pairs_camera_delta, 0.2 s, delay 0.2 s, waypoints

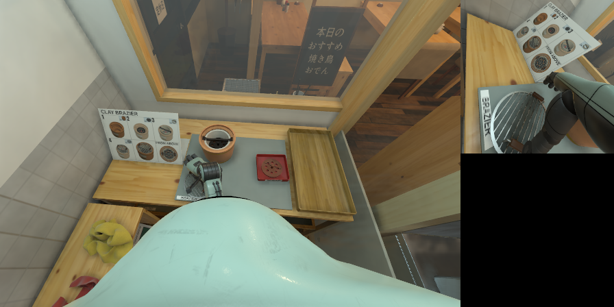R -166 122 877, 0 55 84, -61 -66 44, 115, tips 19 -41 128, 27 153 128, 6 154 129, -16 154 125. Camera 876, 0 -55 -84

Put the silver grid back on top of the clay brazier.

position x=+0 y=+15 z=+23 rotation rx=+0.1 ry=-0.1 rz=+0.2 thumb thumb_x=+0 thumb_y=+7 thumb_z=+5 index index_x=+0 index_y=-6 index_z=+3 middle middle_x=+0 middle_y=-4 middle_z=+1 ring ring_x=+0 ring_y=-3 ring_z=+2
